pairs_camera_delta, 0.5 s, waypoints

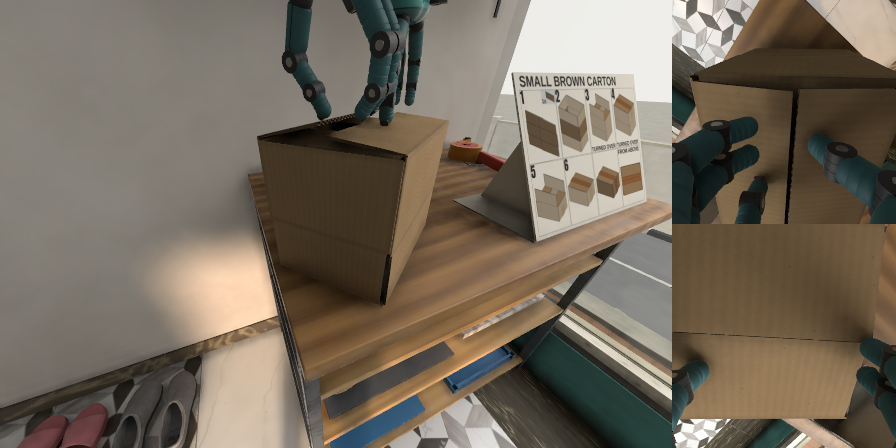R 87 -177 336, 4 80 60, 37 -57 73, 110, tips 0 -65 145, 12 63 147, -12 62 147. L 8 -128 243, 16 80 58, -85 -19 49, 36, tips 0 26 145, 12 -27 147, -12 -26 146. Base. Head -3 32. Camera 254, 0 -85 -53

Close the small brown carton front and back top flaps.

R: position x=+13 y=-41 z=-33 rotation rx=+0.8 ry=+0.4 rz=-0.2 grip=-21 thumb thumb_x=+0 thumb_y=+14 thumb_z=+0 index index_x=+0 index_y=-2 index_z=+0 middle middle_x=+0 middle_y=-14 middle_z=+0 | L: position x=-2 y=-45 z=-29 rotation rx=-0.1 ry=+0.0 rz=-0.2 grip=+2 thumb thumb_x=+0 thumb_y=+2 thumb_z=+0 index index_x=+0 index_y=+0 index_z=+0 middle middle_x=+0 middle_y=+0 middle_z=+0 | base forward=+0 left=+0 turn_left=+0.0
